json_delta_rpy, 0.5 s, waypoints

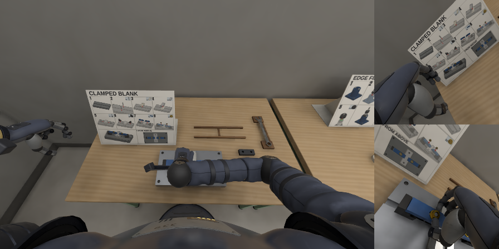R 349 27 80, 1 2 -100, 99 -11 0, 9, tips 17 30 107, 18 62 108, 7 45 62, -10 42 56, -22 42 51. L 351 430 272, 0 0 -100, -98 18 0, 49, tips 15 -15 124, 24 -78 125, 6 -79 125, -10 -40 66, -21 -39 60. Base. Camera 124 -1 680, 59 -1 -80, -1 -100 0

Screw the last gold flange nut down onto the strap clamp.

{"right": {"position": {"x": 0.3, "y": 0.0, "z": 0.0}, "rotation": {"roll": 0.0, "pitch": 0.0, "yaw": 0.1}, "grip": 0.19, "thumb": {"thumb_x": 0.0, "thumb_y": -5.5, "thumb_z": -0.2}, "index": {"index_x": -1.0, "index_y": 8.0, "index_z": 0.0}, "middle": {"middle_x": -1.0, "middle_y": -1.3, "middle_z": 10.1}, "ring": {"ring_x": 0.1, "ring_y": -0.4, "ring_z": 6.5}, "little": {"little_x": -0.2, "little_y": -1.9, "little_z": 5.6}}, "left": {"position": {"x": 0.1, "y": -0.1, "z": 0.0}, "rotation": {"roll": 0.0, "pitch": 0.1, "yaw": -0.1}, "thumb": {"thumb_x": 0.1, "thumb_y": -0.1, "thumb_z": 0.0}, "index": {"index_x": -0.1, "index_y": 0.0, "index_z": -0.1}, "middle": {"middle_x": -0.1, "middle_y": 0.2, "middle_z": 0.0}, "ring": {"ring_x": 0.0, "ring_y": -0.1, "ring_z": -0.5}, "little": {"little_x": 0.2, "little_y": 0.2, "little_z": 0.2}}}
